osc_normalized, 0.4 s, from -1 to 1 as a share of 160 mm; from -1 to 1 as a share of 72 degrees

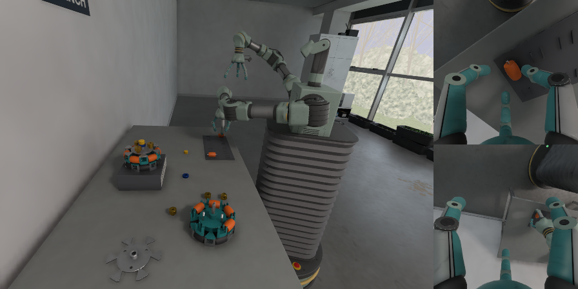R 450 -411 365, 0 0 -100, 0 100 0, 142, tips 0 -82 147, 71 41 147, -71 41 147. L 485 -150 46, 0 0 -100, -31 95 0, 62, tips 0 39 147, 33 -20 147, -33 -19 147. Base. Camera 286 1110 513, 16 -90 -41, -98 -20 7

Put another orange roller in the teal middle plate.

[0.000, 0.000, 0.000, 0.000, 0.000, 0.000, -1.00, 0.000, 0.000, 0.000, 0.000, 0.000, 0.000, 0.000, 0.000, 0.000, -0.001, 0.003, -0.075, 0.000, 0.000, 0.000, 0.13, 0.000, 0.000, 0.000, 0.000, 0.000, 0.000, 0.000, 0.000, 0.000, 0.000, 0.000, 0.000]
